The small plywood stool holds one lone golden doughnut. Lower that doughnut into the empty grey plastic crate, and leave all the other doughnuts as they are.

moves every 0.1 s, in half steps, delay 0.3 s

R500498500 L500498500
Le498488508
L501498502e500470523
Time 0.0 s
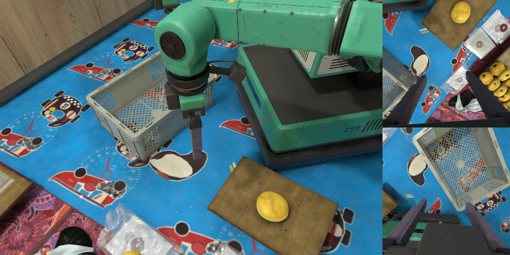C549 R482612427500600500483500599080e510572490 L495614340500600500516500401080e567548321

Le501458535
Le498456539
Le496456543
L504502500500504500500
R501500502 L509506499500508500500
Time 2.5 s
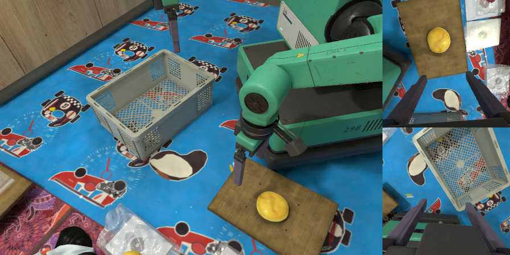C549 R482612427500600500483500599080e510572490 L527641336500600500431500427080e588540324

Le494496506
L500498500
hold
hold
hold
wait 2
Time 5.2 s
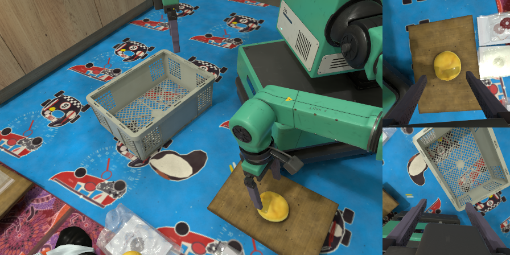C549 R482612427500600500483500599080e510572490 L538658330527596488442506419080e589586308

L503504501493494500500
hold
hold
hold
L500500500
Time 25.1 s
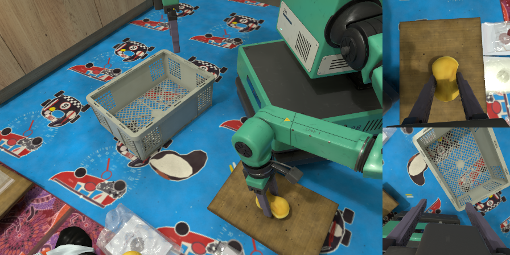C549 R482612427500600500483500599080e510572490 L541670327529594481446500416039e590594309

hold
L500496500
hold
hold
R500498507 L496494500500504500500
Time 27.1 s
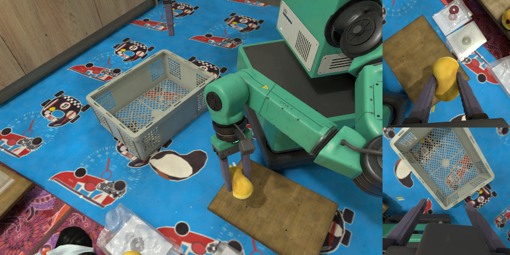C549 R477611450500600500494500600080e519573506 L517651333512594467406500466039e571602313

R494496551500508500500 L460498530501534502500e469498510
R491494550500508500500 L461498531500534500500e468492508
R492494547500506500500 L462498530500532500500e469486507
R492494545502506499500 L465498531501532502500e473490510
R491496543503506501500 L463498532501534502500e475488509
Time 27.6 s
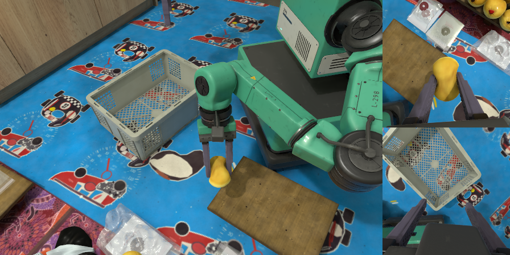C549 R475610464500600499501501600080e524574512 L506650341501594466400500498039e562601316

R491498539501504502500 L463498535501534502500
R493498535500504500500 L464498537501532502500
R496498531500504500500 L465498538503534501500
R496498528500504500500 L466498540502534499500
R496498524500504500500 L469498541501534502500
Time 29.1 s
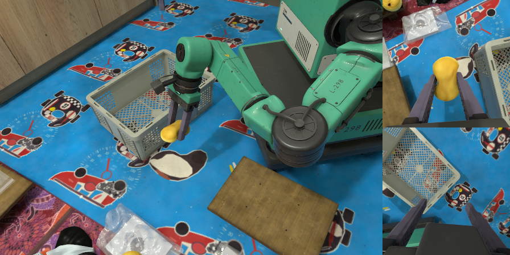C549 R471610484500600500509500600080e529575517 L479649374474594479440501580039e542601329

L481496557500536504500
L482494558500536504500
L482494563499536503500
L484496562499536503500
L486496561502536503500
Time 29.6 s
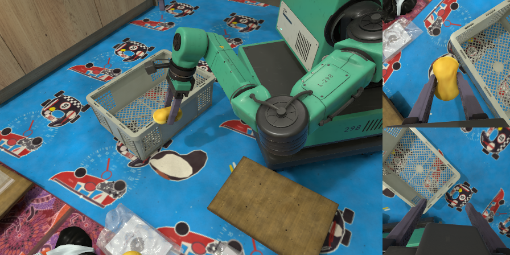C549 R471610483500600500509500600080e529575517 L473649389466594489471501596039e536600335

L489496561503536505500
L489500561502534503500
L488504560502532503500
L488510557502530503500
L491514553502528503500
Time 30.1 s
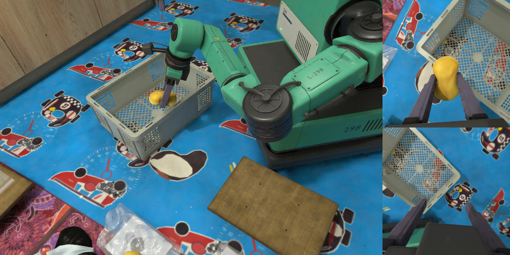C549 R471610483500600500509500600080e529575517 L469648408462593503509501600039e530599345

L491516550502528503500
L491520546502526503500
L490526544501522502500
L489532542501520502500
L487538536501518502500
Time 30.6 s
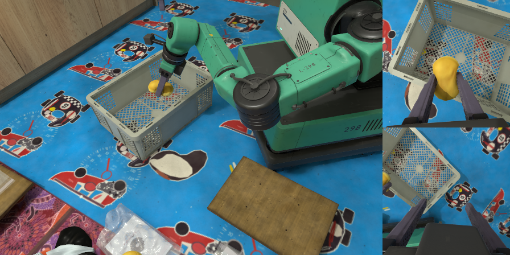C549 R471610484500600500509500600080e529575517 L466651422463592513534500594039e528600351

L485542533501516502500
L486546530501512502500
L489550528501510502500
L491550524503508501500
L491552520502506499500
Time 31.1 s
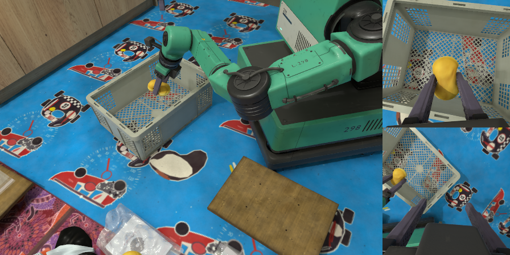C549 R471610484500600500509500600080e529575517 L462661433465592520551501586039e526603361

L492554517500504500500
L493552516
L495550510
L495546508501500502500
L496540505
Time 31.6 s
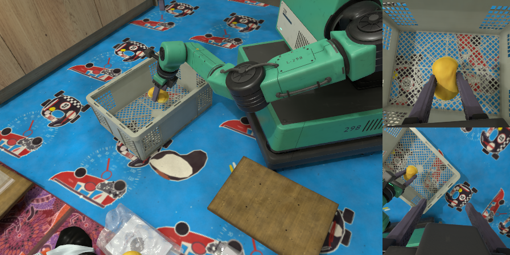C549 R471610484500600500509500600080e529575517 L459678440467592523558500582039e528609374

L498534504
L499524503500498500500
L500516500
L499506498
hold
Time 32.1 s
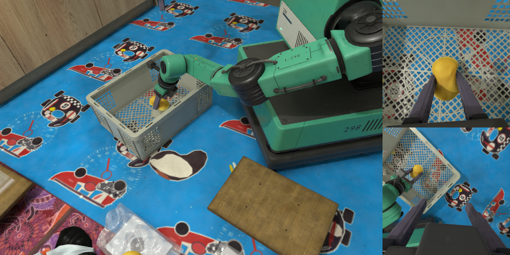C549 R471610484500600500509500600080e529575517 L458690442467592523558500582039e531612382

hold
hold
hold
R502496499
hold
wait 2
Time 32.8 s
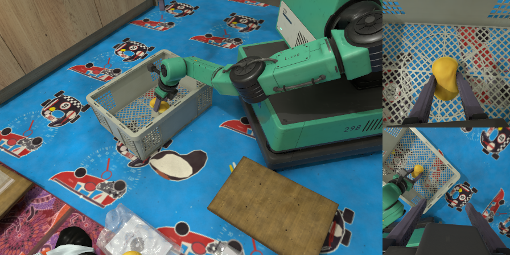C549 R471609484500600500509500600080e529575517 L458691442467592523557500582039e531613383

L500502500
L502506499
L503508501
L502510499
L502510499
L502508499
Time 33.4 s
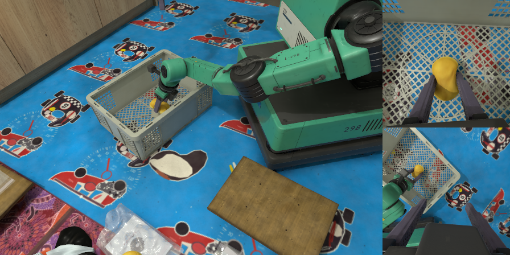C549 R471609483500600500509500600080e529575517 L458693442467592523557500582039e532613384

L500508500
L500508500
L501508497
L502506499
L502504499
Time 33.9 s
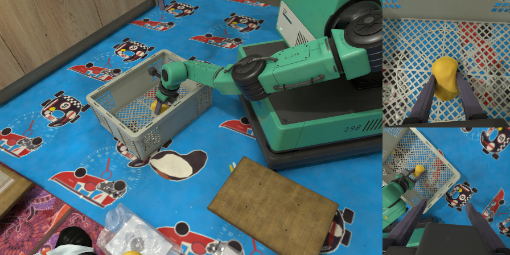C549 R471609483500600500509500600080e529575517 L458696442467592523557500582039e533614387

L501502497
L502502499
L503502501
hold
hold
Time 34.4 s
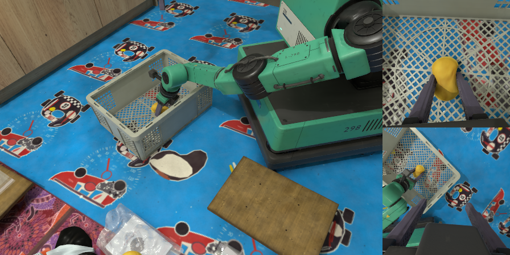C549 R471609483500600500509500600080e529575517 L458698442467592523557500582039e534614388

L502498499501500502540
L502498499501500502540
L500498500500500500536
hold
hold
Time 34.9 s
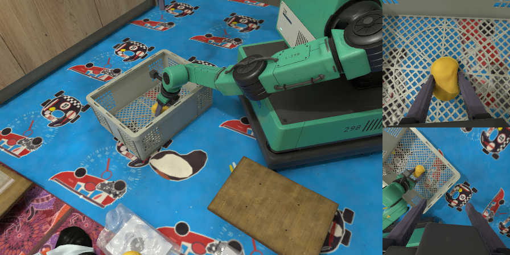C549 R471609483500600500509500600080e529575517 L458698442466591523557500582075e534615387

L501496497
hold
hold
L500496500
L500494500
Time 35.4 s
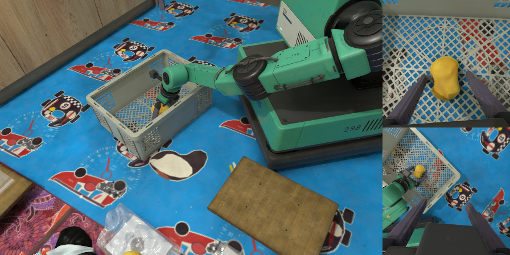C549 R471609483500600500509500600080e529575517 L458698442467591523557500582080e534615387

L501492502
L502486499
L503478498500498500500
L504470495499498498500
L507462496
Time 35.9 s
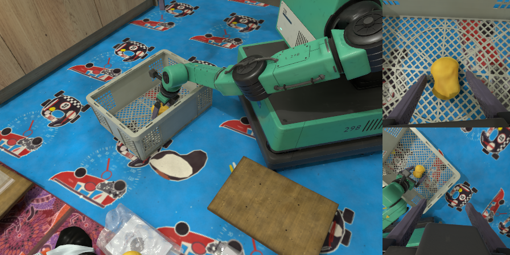C549 R471609483500600500509500600080e529575517 L458696442467591523557500582080e533614385

L507452493499498498500
L508446490e483478461
L511440491498498497500
L514438489
L513434487500498496500
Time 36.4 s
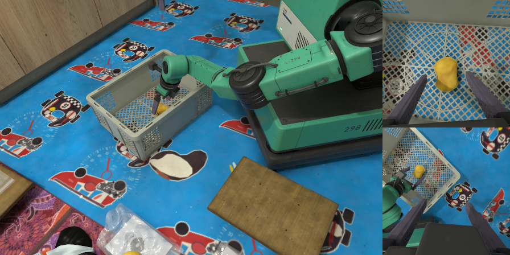C549 R471609483500600500509501600080e529575517 L460685440467592521556501583080e529611375

L513430487499496494500
L511430488
L513430490498498497500
L513432490497498495500
L513434490497498495500
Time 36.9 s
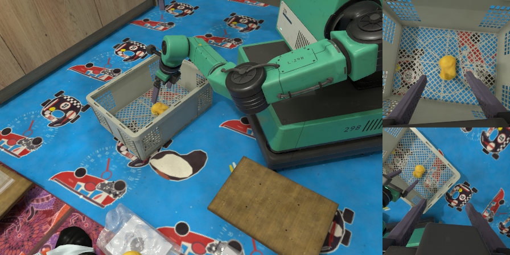C549 R471609483500600500509501600080e529575517 L463667437469593519553500584080e526604366

L512438493498498497500
L508442495498498497500
L507452496
L505460497499498498500
L504468495
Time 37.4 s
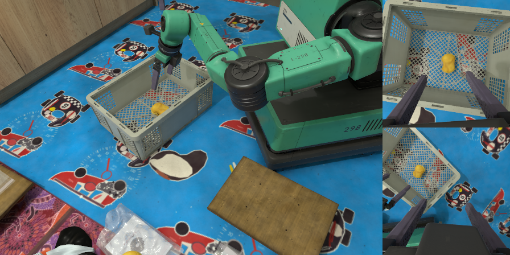C549 R471609483500600500509500600080e529575517 L466650434471594517552500586080e524597363

L504474495499498498500
L503486498
hold
hold
hold
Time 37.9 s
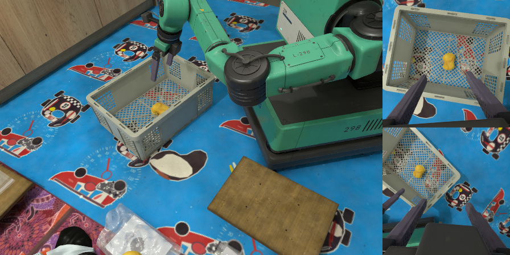C549 R471609483500600500509500600080e529575517 L467642434472595516550500586080e524594362

hold
hold
hold
hold
hold
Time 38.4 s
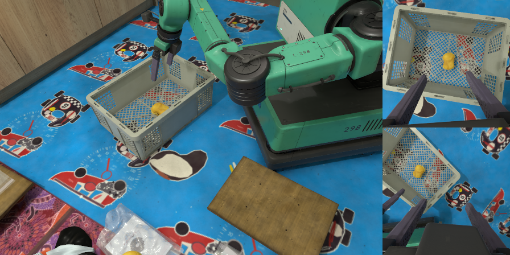C549 R471609483500600500509500600080e529575517 L467642434473595516550500586080e524594362

hold
hold
hold
hold
hold
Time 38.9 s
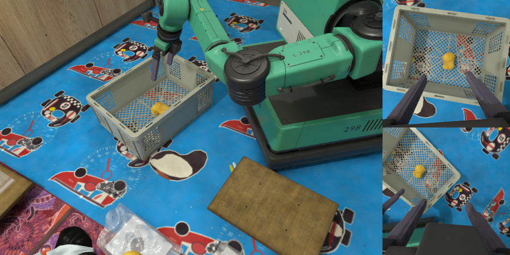C549 R471609483500600500509500600080e529575517 L467642434473595516550500586080e524594362

done
